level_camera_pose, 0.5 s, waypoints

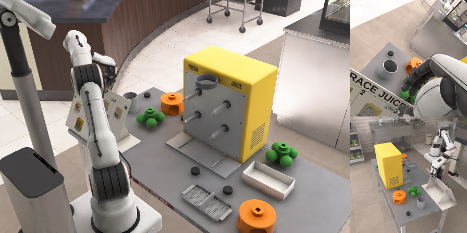R -367 849 1569, -1 100 -3, 72 3 70, 32, tips 21 40 176, 34 93 178, 9 93 178, -14 58 93, -31 57 83. Base. Camera 1135, -1 56 83, 100 1 0
R408712642499600497572503570032t500500500i500500500m500500500r500500500l500500500 B500500500

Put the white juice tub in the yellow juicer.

R414698637505600496566499575032m500500501r500499500l500499501
